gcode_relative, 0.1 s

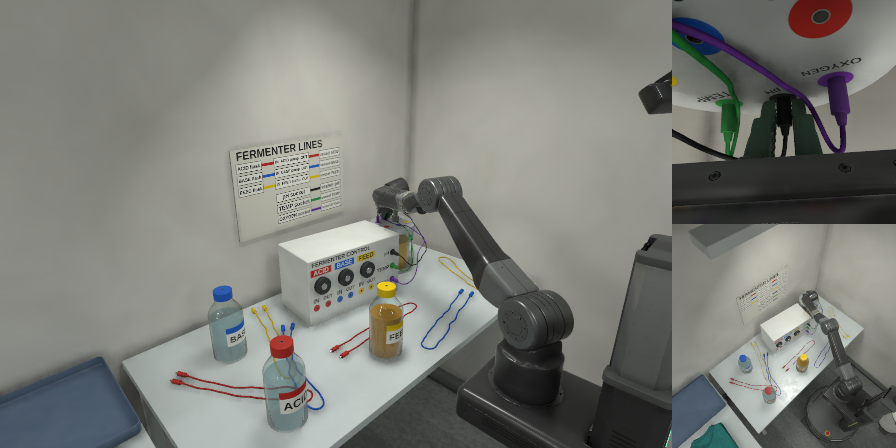R 857 -415 979, 59 -40 -70, 55 84 -1, 14. Base. Camera -224 863 1537, 70 -64 -33, -68 -73 -3

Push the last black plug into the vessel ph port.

G91 G1 X0.2 Y0.0 Z-0.6 A0.0 B0.0 C0.0 S22.5
